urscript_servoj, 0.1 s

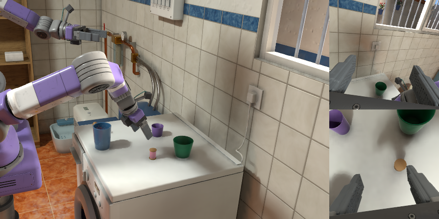R joints 18 52 43 107 83 -44 69, 550 -37 114, 48 14 -87, 26 -96 -1, 76. L joints 1 -16 -5 136 108 35 41, 439 151 461, 85 -52 -7, -52 -85 3, 94. Torso joints 268. Camera 71 -1167 699, 42 83 -37, 90 -43 5
servoj([0.3129, 0.9131, 0.7504, 1.8675, 1.4400, -0.7641, 1.1959]) # right
rq_move(49) # right
servoj([0.0094, -0.2789, -0.0918, 2.3745, 1.8870, 0.6066, 0.7212]) # left
rq_move(0) # left
set_torso([0.268])

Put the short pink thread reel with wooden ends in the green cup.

servoj([0.3322, 0.9457, 0.7126, 1.8096, 1.4056, -0.7474, 1.2133]) # right
servoj([0.0095, -0.2803, -0.0925, 2.3749, 1.8855, 0.6073, 0.7225]) # left
